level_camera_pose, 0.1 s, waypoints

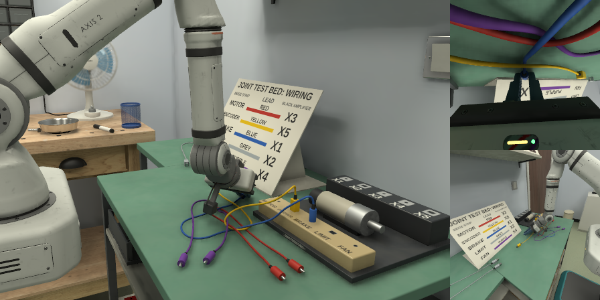R 50 355 932, 35 60 72, -90 0 44, 13. Base. Camera 372, 0 26 97, 100 -1 0
R513589483535560572410500544013 B500500500

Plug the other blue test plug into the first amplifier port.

R513584483535560572410500544000
